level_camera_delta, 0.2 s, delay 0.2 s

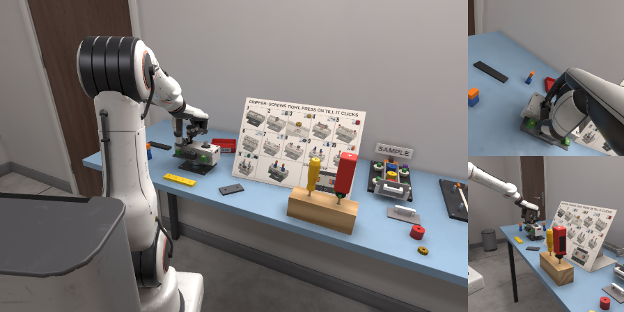R -168 477 1029, 0 100 10, 45 -8 89, 8, tips 24 44 154, 25 85 157, 9 62 96, -14 57 86, -30 57 78. Base. Camera 1391, 1 46 89, 100 -2 0

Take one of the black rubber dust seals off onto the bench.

R500486500500500500492t501506498i501493497m500500495r499501495l500502496 B500500500
